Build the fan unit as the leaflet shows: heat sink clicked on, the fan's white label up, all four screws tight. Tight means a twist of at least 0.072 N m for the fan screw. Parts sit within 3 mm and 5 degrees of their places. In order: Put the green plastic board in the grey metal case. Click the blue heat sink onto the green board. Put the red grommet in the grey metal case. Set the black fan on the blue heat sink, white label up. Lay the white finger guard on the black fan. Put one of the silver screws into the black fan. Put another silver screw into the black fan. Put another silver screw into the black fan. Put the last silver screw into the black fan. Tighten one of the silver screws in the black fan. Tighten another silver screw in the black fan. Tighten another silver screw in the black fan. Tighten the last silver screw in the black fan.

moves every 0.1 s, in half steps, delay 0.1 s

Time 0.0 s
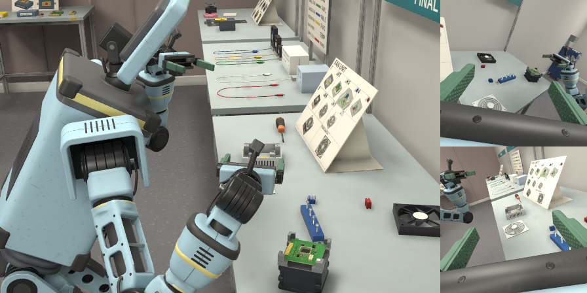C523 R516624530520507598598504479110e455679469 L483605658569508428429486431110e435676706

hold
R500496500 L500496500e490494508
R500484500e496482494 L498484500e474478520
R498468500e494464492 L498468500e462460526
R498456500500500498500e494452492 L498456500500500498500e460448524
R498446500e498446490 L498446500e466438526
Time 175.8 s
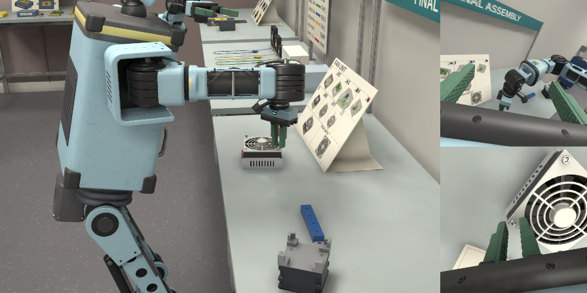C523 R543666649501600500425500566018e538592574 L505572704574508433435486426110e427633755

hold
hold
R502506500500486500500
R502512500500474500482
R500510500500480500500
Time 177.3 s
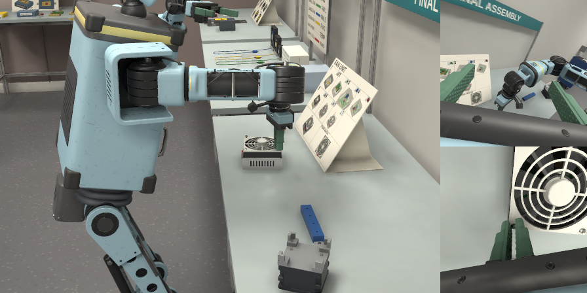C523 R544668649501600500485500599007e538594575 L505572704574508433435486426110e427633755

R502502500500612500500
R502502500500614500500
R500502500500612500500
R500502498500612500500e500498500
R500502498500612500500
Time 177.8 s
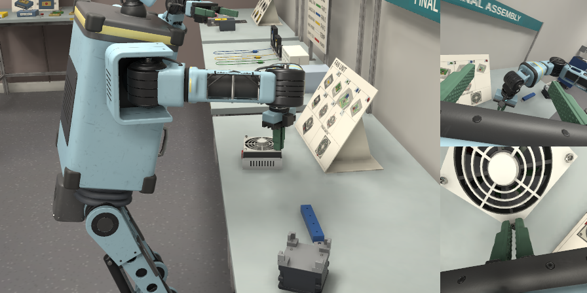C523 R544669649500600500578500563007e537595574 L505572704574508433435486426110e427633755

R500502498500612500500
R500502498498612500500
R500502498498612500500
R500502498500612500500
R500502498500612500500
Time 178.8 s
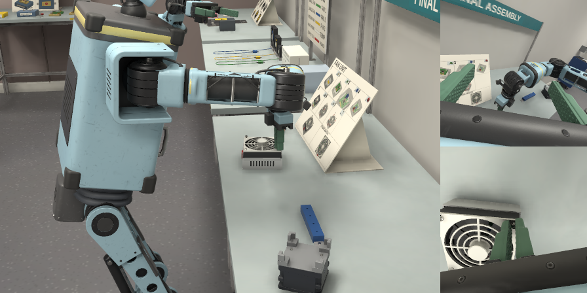C523 R544669649501600500515500401007e537597574 L505572704574508433435486426110e427633755

R498502500500612502500
R500502500500612502500
R500502500500612500500e500502500
R500502500500604500500
R500502500500564500500
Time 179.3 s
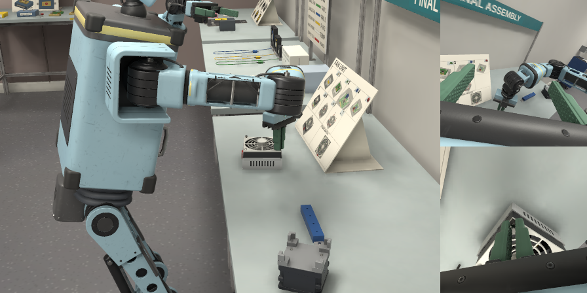C523 R544669649501600500422501438007e537599573 L505572704574508433435486426110e427633755

R500502502500524500500
hold
hold
R500502500500498500510
R500502500500498500506
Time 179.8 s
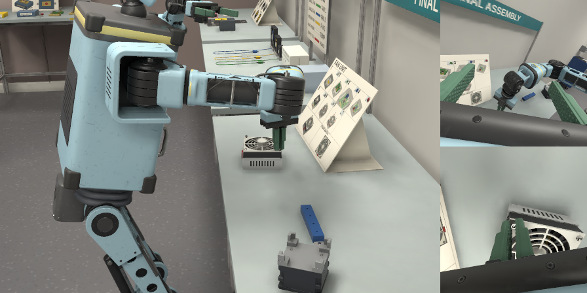C523 R544669649501600500407501463007e537600574 L505572704574508433435486426110e427633755

hold
hold
hold
hold
R500500502500454500500
R500500500500408500500
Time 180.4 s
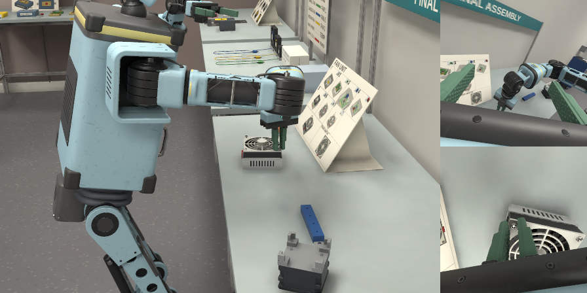C523 R544669649501600500407501462013e537600573 L505572704574508433435486426110e427633755

R500500500500390500500
R500500500500388502500
R500500500500388502500
R500500500500388500500e500488502
R500500500500388500500
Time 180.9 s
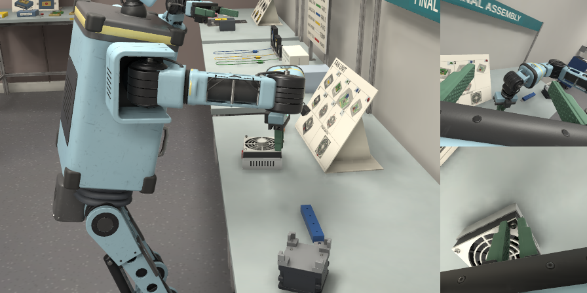C523 R544669649500600500478500403013e537599574 L505572704574508433435486426110e427633755

R500498500500388500500
R500502500500388500500
R500500502500388500500
R500500500500388500500
R500500500500388500500
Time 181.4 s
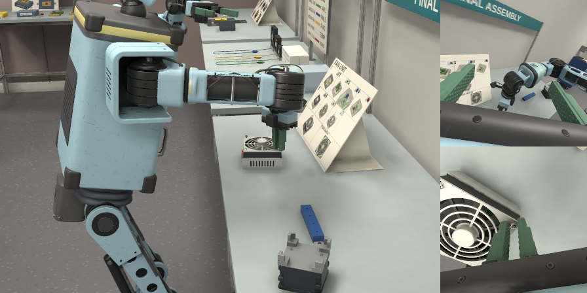C523 R544669649501600499573499432013e537597574 L505572704574508433435486426110e427633755

R500500500500388502500
R498500500500388502500e502490502
R500500500500388500500
R500500500500388500500
R500500500500388500500
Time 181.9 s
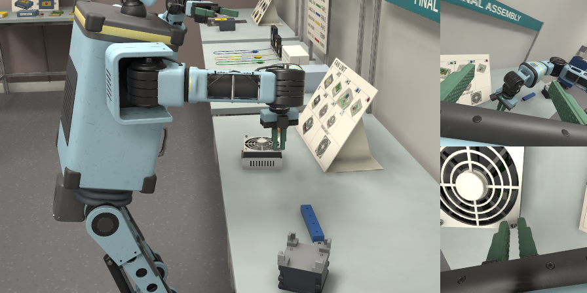C523 R544669649501600500596499529013e537595574 L505572704574508433435486426110e427633755

R500500500500388500500
R500500500500388500500
R500500500500388502500
R500500500500388502500e500492502
R500500500500388500500
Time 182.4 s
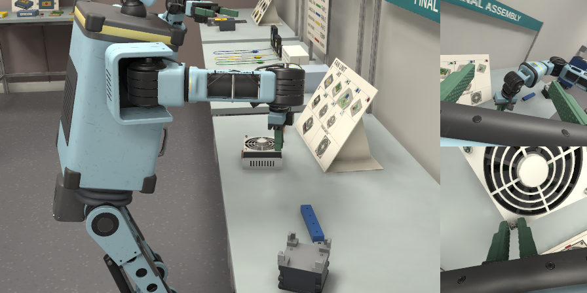C523 R544669649501600500522500597013e537595574 L505572704574508433435486426110e427633755

R500500500500388500500
R500500500500388500500
R500500500500388500500
R500500500500398500500
R500500500500436500500
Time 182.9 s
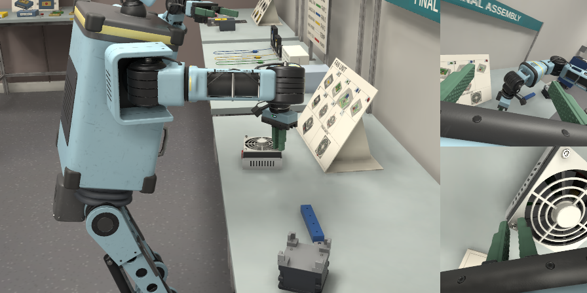C523 R544669649501600500427500568013e537594575 L505572704574508433435486426110e427633755

R500500500500476500500
hold
R500500500500500500486
hold
hold
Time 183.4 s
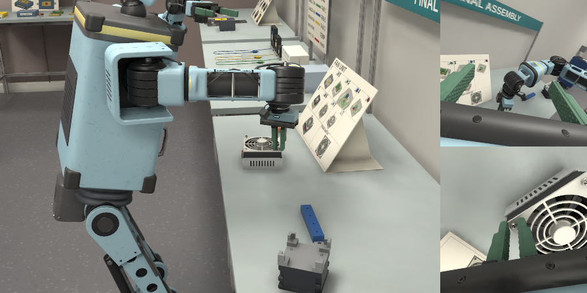C523 R544669649500600500410500544009e537594575 L505572704574508433435486426110e427633755

hold
R500500500500508500500
R500500500500548500500
R500500500500588500500e500496502
R500500500500608500500
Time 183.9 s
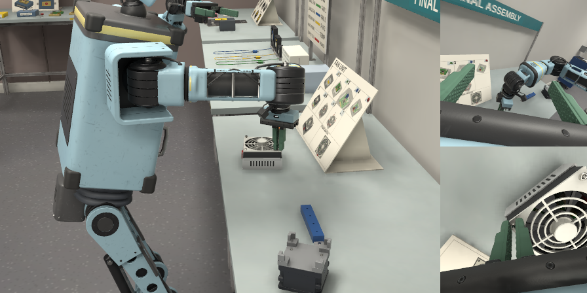C523 R544669649500600500418500557008e537594575 L505572704574508433435486426110e427633755

R500500500500612500500
R500500500500612500500
R500500500500610500500
R500500500500612500500
R500500500500612500500
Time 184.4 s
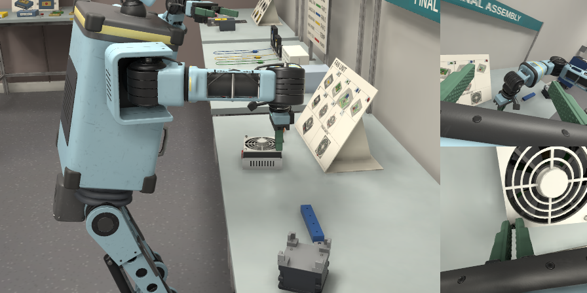C523 R544669649501600500506500600008e537594574 L505572704574508433435486426110e427633755

R500500500500612500500e500498502
R500500500500612500500
R500500500500612500500
R500500500500612500500
R500500500500612500500
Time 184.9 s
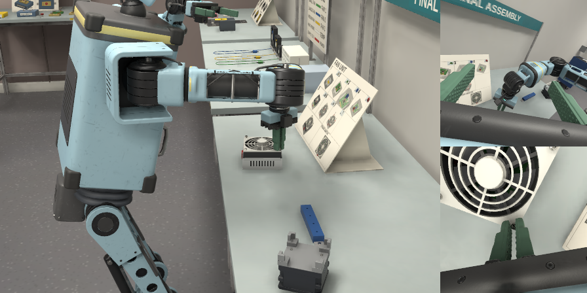C523 R544669649501600500590499545008e537595574 L505572704574508433435486426110e427633755

R500500500500612500500
R500500500500612500500
R500500500500612500500e500498500
R500500500500612500500
R500500500500612500500
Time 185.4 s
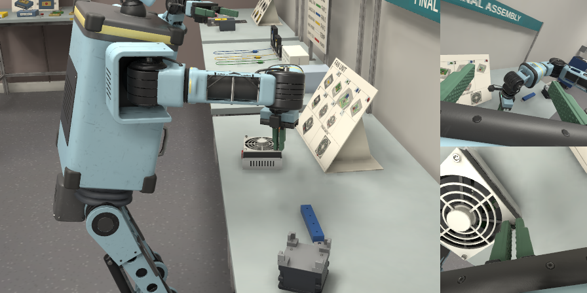C523 R544669649501600500583500445008e537596574 L505572704574508433435486426110e427633755

R500500500500610500500
R500500500500612500500
R500500500500612500500
R500500500500612500500
R500500500500612500500e500502500
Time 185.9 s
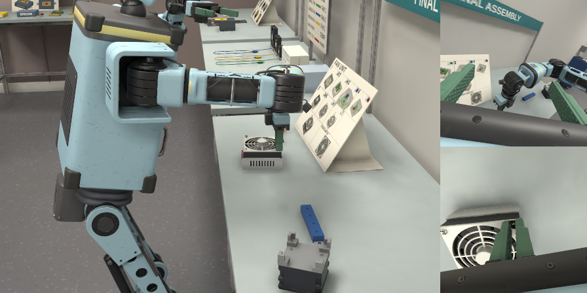C523 R544669649501600500494500400008e537598574 L505572704574508433435486426110e427633755

R500500500500612500500
R500500500500612500500
R500500500500604500500
R500500500500566500500
R500500500500524500500
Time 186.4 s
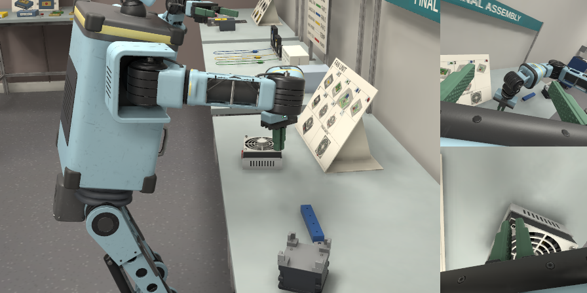C523 R544669649501600500412501453008e537600573 L505572704574508433435486426110e427633755

hold
hold
R500500500500500500510
R500500500500500500506
hold
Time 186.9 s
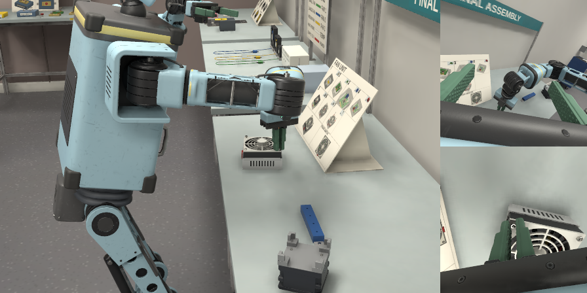C523 R544669649501600500407501463016e537600573 L505572704574508433435486426110e427633755

hold
hold
hold
R500500500500454500500
R500500500500406500500
R500500500500388500500
